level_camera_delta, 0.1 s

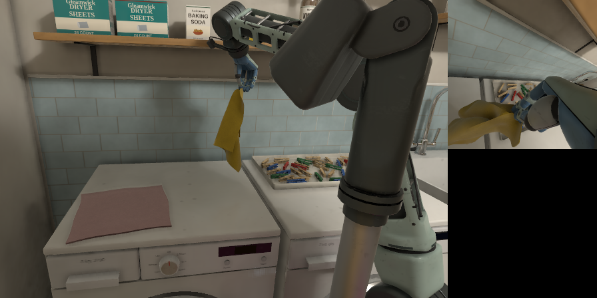R 61 92 935, -3 100 -5, 58 6 81, 0, tips 13 41 102, 19 45 106, 3 39 104, -10 39 103, -23 40 92. Camera 1294, 1 31 95, 100 -3 0

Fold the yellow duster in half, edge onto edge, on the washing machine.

R509500508500500500500t507534472i495469482m501491494r500500500l500500500
